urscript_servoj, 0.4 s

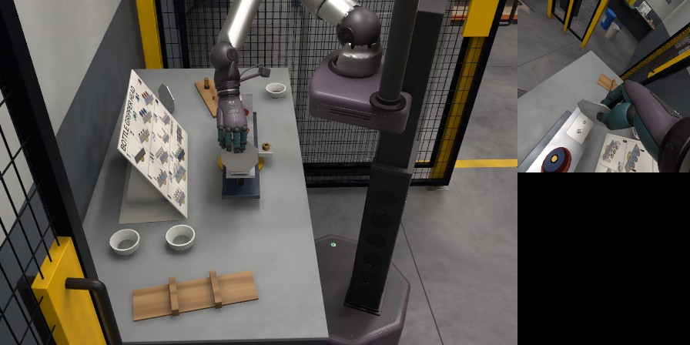R joints 22 69 66 118 -44 33 -58, 292 269 217, -2 0 -100, -52 86 1, 0, tips 15 40 124, 20 53 125, 4 52 125, -13 49 121, -28 49 110. Torso joints 859. Base. Camera -146 1282 1033, 27 -72 -63, -93 -36 0
servoj([0.3887, 1.2094, 1.1578, 2.0666, -0.7631, 0.5764, -1.0195])
rq_move(255)
set_thumb([0.015, 0.040, 0.124])
set_index([0.020, 0.053, 0.125])
set_middle([0.004, 0.052, 0.125])
set_ring([-0.013, 0.049, 0.121])
set_little([-0.028, 0.049, 0.110])
set_torso([0.859])
set_base([0.000, 0.000, 0.0000])

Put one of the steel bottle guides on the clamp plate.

servoj([0.3844, 1.2122, 1.1485, 2.0683, -0.7687, 0.5673, -1.0191])
rq_move(254)
set_thumb([0.015, 0.061, 0.115])
set_index([0.020, 0.039, 0.120])
set_middle([0.004, 0.049, 0.124])
set_ring([-0.012, 0.046, 0.119])
set_little([-0.028, 0.050, 0.110])
set_base([0.000, 0.000, -0.0001])
